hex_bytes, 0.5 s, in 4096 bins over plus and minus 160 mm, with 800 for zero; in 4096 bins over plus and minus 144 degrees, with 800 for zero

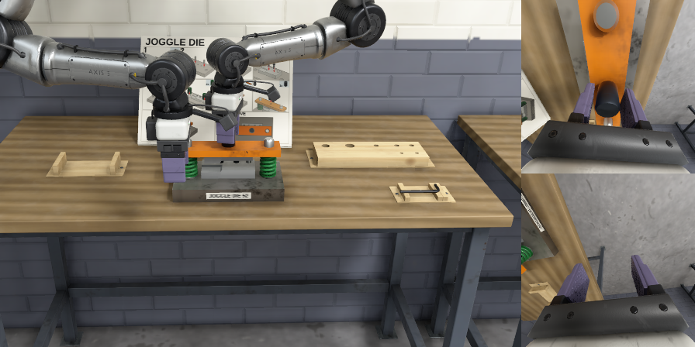R -148 462 962, 0 100 -1, 5 -1 -100, 68. L -66 496 1208, 0 100 1, -15 1 -99, 42. Base. Camera 636, 1 44 90, 100 -2 0

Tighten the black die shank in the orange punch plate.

80080080080080080046E8057F17F57FF7FF4818CB800800800
